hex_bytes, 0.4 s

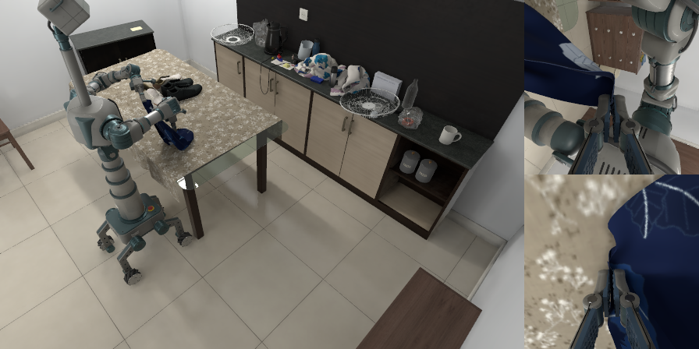R -600 1455 1865, 2 100 -2, 52 -2 -85, 2. L -683 1105 1692, 39 42 -82, 24 -90 -35, 2. Base. Camera 2235, 0 71 70, 100 0 0

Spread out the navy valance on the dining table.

82983F6EF827805856F8681680A73381A850863FFF800800800
